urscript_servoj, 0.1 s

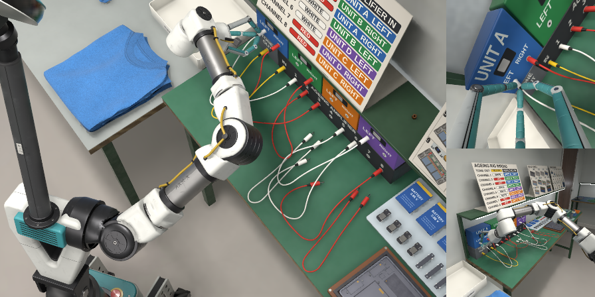R joints -31 139 62 88 -112 79 79, 826 -326 122, 64 -44 -62, -51 36 -78, 8, tips 0 -15 198, 8 3 198, -7 3 199. Torso joints 119. Base. Camera -341 -786 1829, 41 22 -89, 33 -94 -9
servoj([-0.5418, 2.4301, 1.0855, 1.5283, -1.9537, 1.3768, 1.3847])
rq_move(243)
set_thumb([0.000, -0.015, 0.198])
set_index([0.008, 0.003, 0.198])
set_middle([-0.007, 0.003, 0.199])
set_torso([0.119])
set_base([0.000, 0.000, 0.0000])

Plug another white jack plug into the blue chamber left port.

servoj([-0.5227, 2.4291, 1.0888, 1.5448, -1.9432, 1.3953, 1.3874])
rq_move(236)
set_thumb([0.000, -0.013, 0.200])
set_index([0.012, 0.007, 0.199])
set_middle([-0.011, 0.007, 0.199])
set_base([0.000, 0.000, -0.0001])
